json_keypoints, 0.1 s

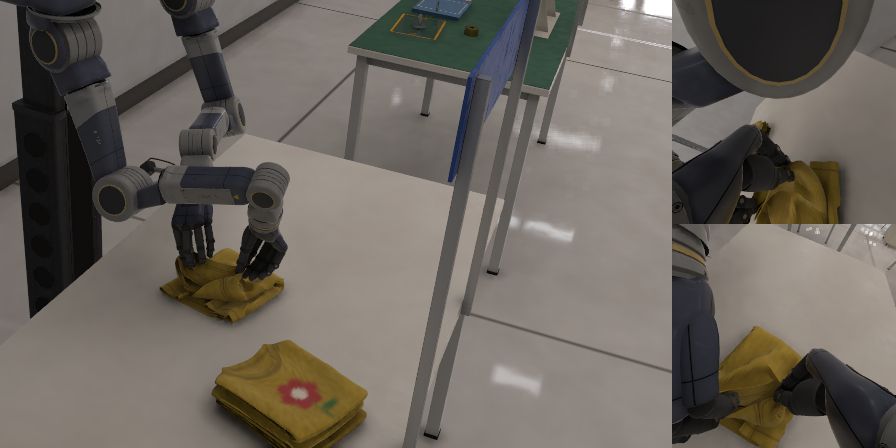R 445 -160 76, -29 -31 -91, 9 93 -35, 0, tips 17 44 125, 18 51 125, 4 50 127, -12 47 121, -28 49 109. L 346 -198 83, 24 -16 -96, -31 92 -23, 0, tips 15 -41 126, 20 -51 126, 6 -50 127, -13 -47 122, -28 -49 109. Base. Camera 1102 -1484 1051, -29 82 -50, 91 39 11
{"right": {"points": [479.8, -122.8, 184.8, 444.4, -169.3, 79.5, 446.3, -150.6, 72.6], "thumb": [16.9, 43.9, 124.7], "index": [17.6, 50.7, 125.4], "middle": [4.2, 50.5, 127.1], "ring": [-12.4, 47.1, 121.5], "little": [-28.1, 49.2, 109.0]}, "left": {"points": [317.3, -178.7, 197.8, 342.9, -189.0, 80.6, 349.1, -207.4, 85.3], "thumb": [14.7, -40.5, 125.9], "index": [20.1, -51.5, 126.0], "middle": [6.4, -49.7, 126.8], "ring": [-12.8, -46.8, 122.0], "little": [-28.1, -49.1, 109.1]}, "base": [0.0, 0.0, 0.000]}

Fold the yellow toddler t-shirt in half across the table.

{"right": {"points": [485.5, -136.1, 190.2, 450.5, -174.9, 81.7, 452.8, -155.9, 76.0], "thumb": [18.6, 70.1, 112.8], "index": [19.1, 36.2, 119.4], "middle": [5.0, 39.9, 121.6], "little": [-28.0, 49.2, 109.0]}, "left": {"points": [317.2, -178.7, 198.1, 342.8, -188.9, 80.8, 349.0, -207.4, 85.5], "thumb": [18.5, -72.1, 112.4], "index": [19.5, -32.7, 117.7], "middle": [5.2, -39.0, 121.2], "ring": [-12.8, -46.7, 122.0], "little": [-27.9, -49.8, 109.1]}, "base": [0.2, 0.0, 0.000]}
